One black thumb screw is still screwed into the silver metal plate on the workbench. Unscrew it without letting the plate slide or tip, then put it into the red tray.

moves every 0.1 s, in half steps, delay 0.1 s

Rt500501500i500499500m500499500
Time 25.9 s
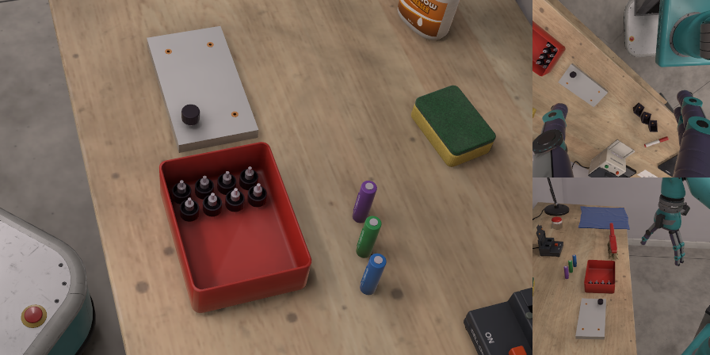C555 R444626417500600500412500547106t500437622i510562623m490562623e389604433

R508506498500494500500t500509500i500491500m500491500
R520516497500486500500t500512500i500488500m500488500
R533528493500476500500t500511500i500489500m500489500
R545538492500470500500t500508499i500490499m500490499
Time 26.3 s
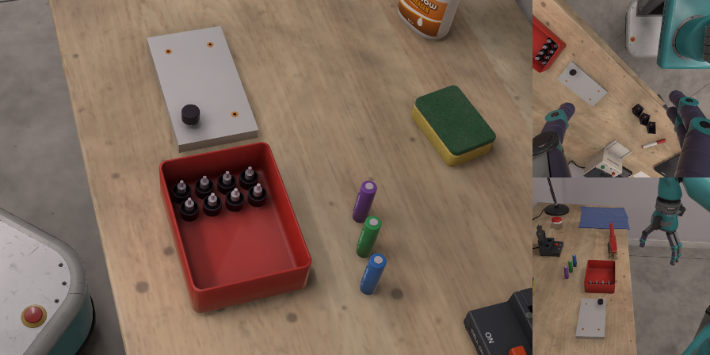C555 R446629417500600500409500541092t500446623i510553624m490553624e390604433

R555548490500468500500t500507499i500489499m500489499
R567558486499468498500t500506500i500489500m500489500
R573566485499468498500t500506500i500488500m500488500
R574572484499466498500t500507500i500488500m500488500
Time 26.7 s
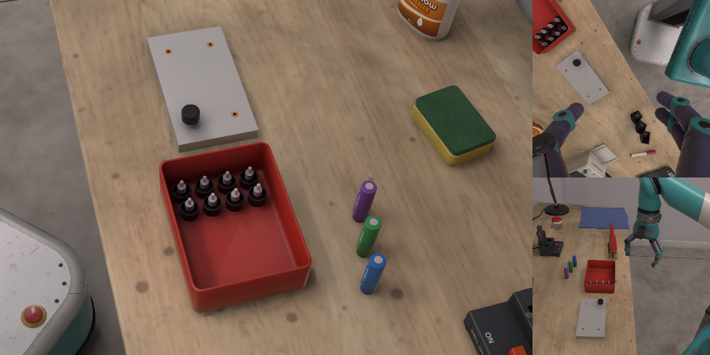C555 R460641414499600500401499516069t500455622i510539623m490539623e400606430

R573576485499466498500t500508500i500488500m500488500
R573578487499466498500t500508500i500488500m500488500
R569580486499468498500t500508500i500495500m500495500
R567582486499466498500t500508500i500495500m500495500
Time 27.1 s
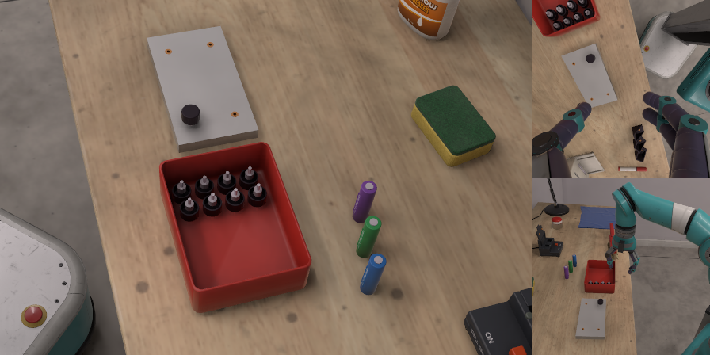C555 R473655412499600500400499495050t500463622i510527623m490527623e409609428

R561586488499466498500t500511500
R557588489499466498500t500504499i500495499m500495499
R547588490499466498500t500515497i500487497m500487497
R537582492499468498500t500503500i500498500m500498500
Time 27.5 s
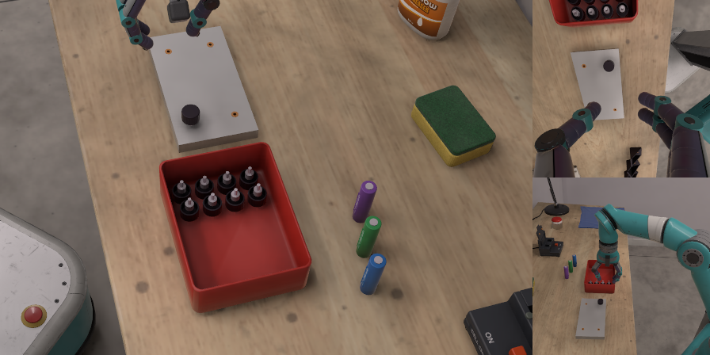C555 R486674409499600500404499471036t500472622i510523623m490523623e421616425

R526572495499468498500t500513497i500493498m500493498
R517564495499466498500t500497501i500506501m500506501
R510552497499468498500t500497501
R506542498499474498500
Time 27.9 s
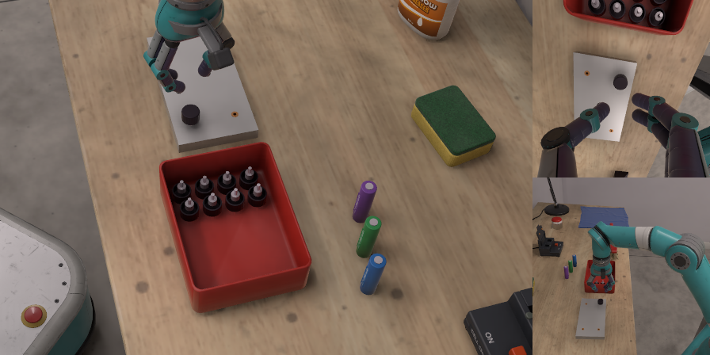C555 R491690408499600500415500447028t500478621i510520622m490520622e428621424

R502526499499484498500i500503501m500503501
R500512500500492500500
hold
hold
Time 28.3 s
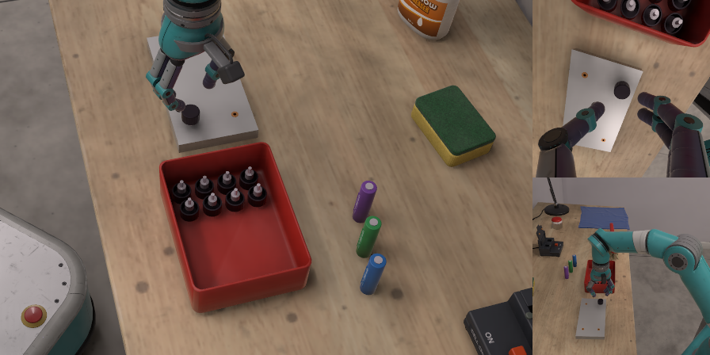C555 R491693408500600500420500440033t500476622i510523623m490523623e429622424

R500500500500506500500
R498508501500530500500
R498516501500556500500
R498530501500570500500
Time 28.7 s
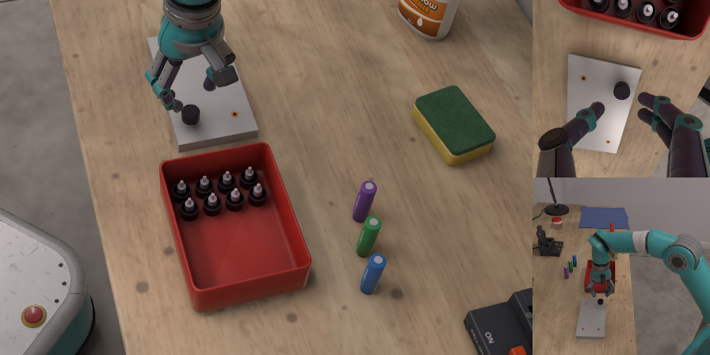C555 R491694408500600500412500452033t500476622i510523623m490523623e429622423

R498540501500572500500
R500540500500572500500
R500532500499572498500
R500522500499572498500
